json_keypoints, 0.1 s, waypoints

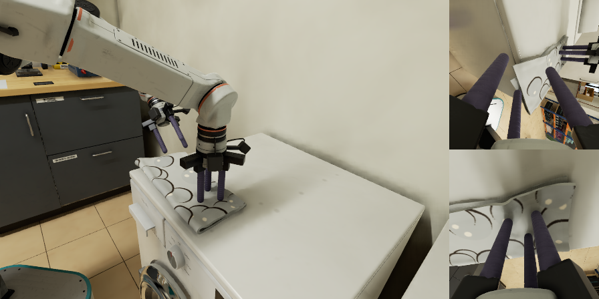R 713 82 29, 0 0 -100, 98 -20 0, 40. L 564 324 41, 55 -56 -62, 44 -44 79, 75. Camera 777 -424 406, -6 90 -44, 99 10 6
{"right": {"points": [712.4, 81.2, 149.2, 683.3, 87.8, 29.2, 742.3, 75.5, 29.3]}, "left": {"points": [497.7, 391.7, 114.6, 584.8, 303.7, 78.1, 543.2, 345.2, 3.1]}}

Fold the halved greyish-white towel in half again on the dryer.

{"right": {"points": [712.4, 79.8, 146.0, 682.8, 87.4, 26.2, 741.8, 75.2, 25.9]}, "left": {"points": [502.2, 388.7, 107.0, 590.6, 300.1, 71.7, 546.4, 344.0, -6.8]}}
